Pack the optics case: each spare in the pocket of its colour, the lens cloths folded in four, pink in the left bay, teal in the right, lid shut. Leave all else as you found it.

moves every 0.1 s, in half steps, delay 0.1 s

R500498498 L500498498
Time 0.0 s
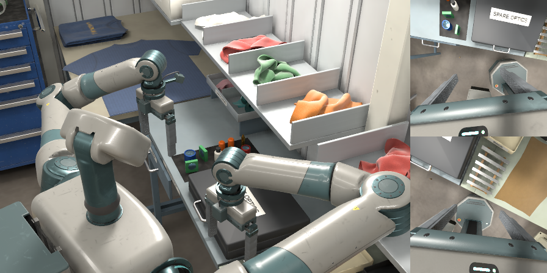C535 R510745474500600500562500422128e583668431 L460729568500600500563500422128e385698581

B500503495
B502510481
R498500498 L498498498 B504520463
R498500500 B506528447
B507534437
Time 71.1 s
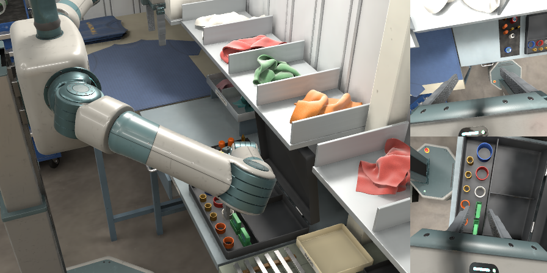C535 R518779544493598516594501534056e518676457 L453694685500600500535500406128e385663722

R457480604
R450488617e535522610
R445496624e532526624
R442500626e527528629
R442500626e521528632
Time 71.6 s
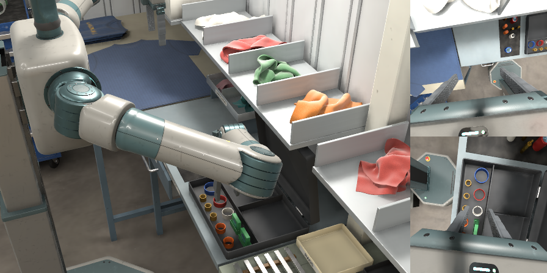C535 R510776564493599516594501534056e524680477 L453694686500600500535500406128e385663722

R442502628e514528633
R442500628e508526636
R442500628e501524636
R442500628e494526635
R442500628502500498500e488522634
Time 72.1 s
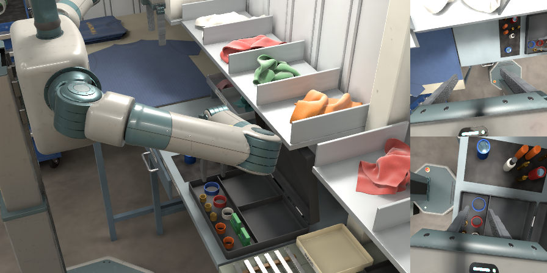C535 R499777589493599516594501534056e526684503 L453694686500600500535500406128e385663722

R442500628
R442498628
R442498628
R442500628
R444506620
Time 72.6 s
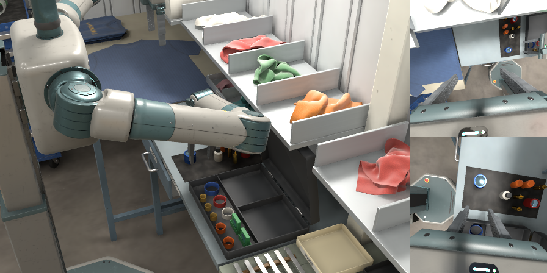C535 R488777614494599516594500534056e521689529 L453694686500600500535500406128e386663722

R450514607e453520611
R464524575e461522578
R480528543e473518546
R491524515
hold
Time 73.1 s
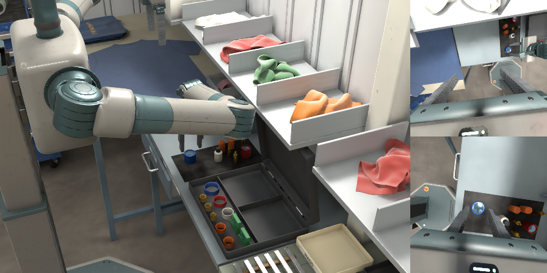C535 R481781631494599516594500534056e515692544 L453694686500600500535500406128e386663722

hold
hold
hold
R498508498
R500520498
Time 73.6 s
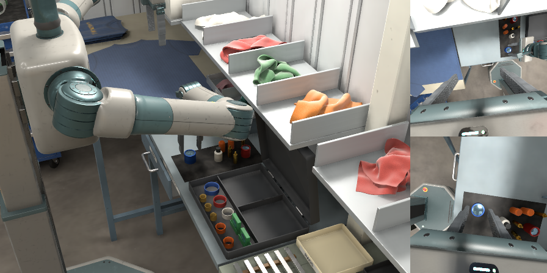C535 R481782631494598517594500534056e514693544 L453694686500600500535500406128e386663721

R500530498
R498530498
R498522498
hold
hold
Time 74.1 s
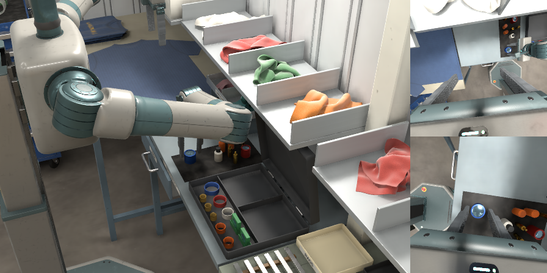C535 R481787631494598516594500534056e513696544 L453694686500600500535500406128e386663722

hold
hold
R498498498500500500495
hold
R498498498500500500495
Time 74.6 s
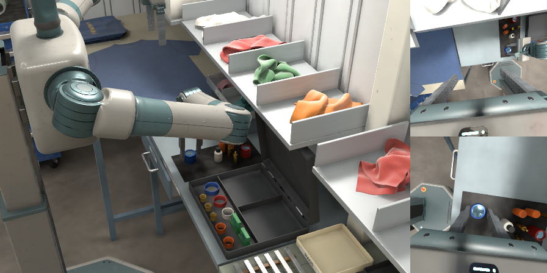C535 R481788631494598516594500534051e513696544 L453694686500600500535500406128e386663722

hold
R500498498500500500495
hold
R498498498500500500495
hold
hold
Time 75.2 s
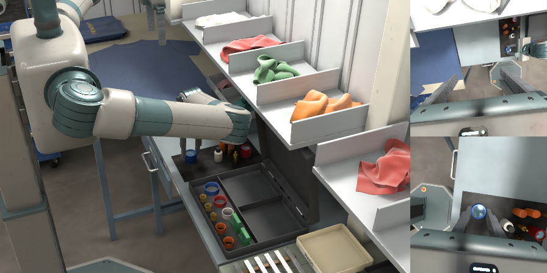C535 R481788631494598516594500534043e513696544 L453694686500600500535500406128e386663721

hold
R498484498
R498468498
R501444496
R504428489
R515428460
R529442428e543456433
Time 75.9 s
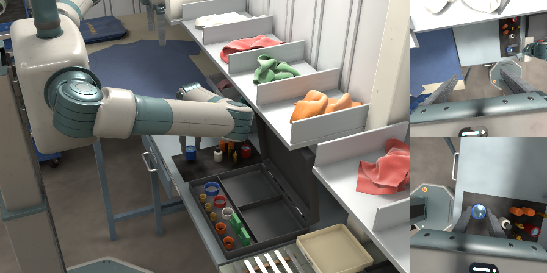C535 R481780630494598517594500534043e516691542 L453694686500600500535500406128e386663721

R545464396
R553482379
R556492370
R555496366
R555498366e526480367
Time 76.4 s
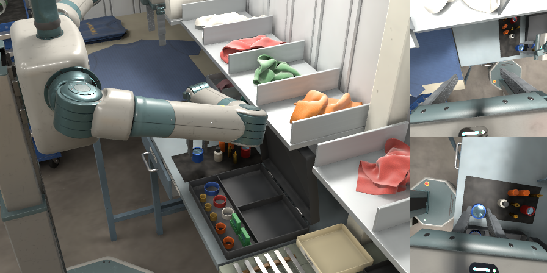C535 R490774611494598517594500534043e524686520 L453694685500600500535500406128e386663721

R552502369e520478369
R545514388
R534528413
R522536445
R511536472
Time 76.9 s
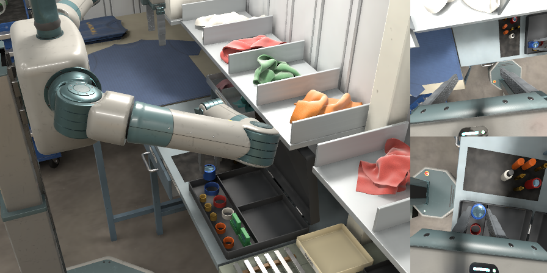C535 R499777589494598517594500534043e526685500 L453694685500600500535500406128e385663722

R504524489
hold
hold
hold
hold
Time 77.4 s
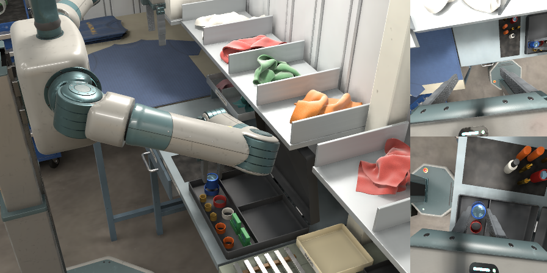C535 R500781587494598516594500534043e525686499 L453694686500600500535500406128e385663722

R499502496
R499506496
R499512496
R499518496
R498522498
R498524498
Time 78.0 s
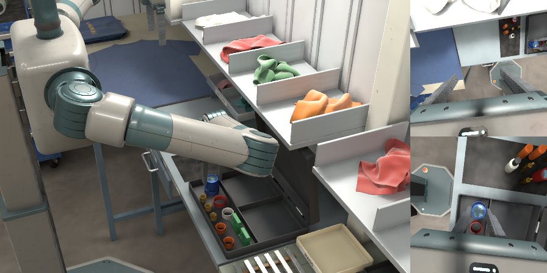C535 R500783587494598516594500534043e525688499 L453694686500600500535500406128e385663722

R499522496
R499516496
R499510496
hold
hold
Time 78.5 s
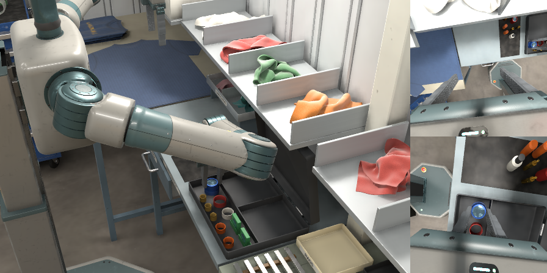C535 R500787587494598517594500534043e524690499 L453694686500600500535500406128e385663722

hold
hold
R499498496500500500514
R499498496500500500509
hold
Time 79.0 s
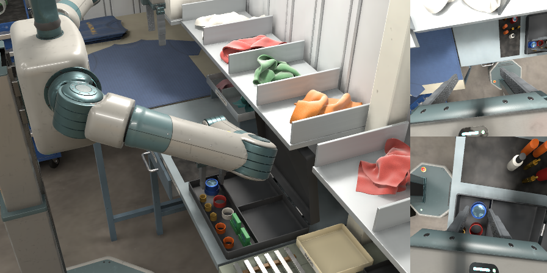C535 R500787587494598517594500534052e524691499 L453694686500600500535500406128e386663722

hold
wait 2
R500486500
R500470500
R499448504502504500500
R499434508502512498500
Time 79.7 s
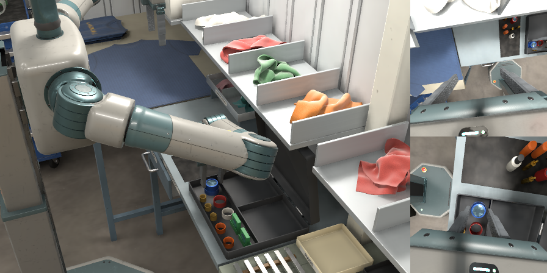C535 R500784587494598517594500534052e525689499 L453694686500600500535500406128e385663722

R499440518504524499500
R501454529507534497500
R502474535509542498500e499504518
R501484541509546496500e494520521
R501492541511548496500e491524525
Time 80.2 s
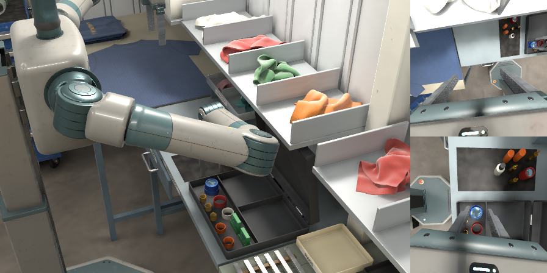C535 R500776592500598521599497513052e525687500 L453694686500600500535500406128e385663722

R501494541511548496500e489532526
R503496541511548496500
R503496541511546496500
R503494541511546494500
R503494541509548494500
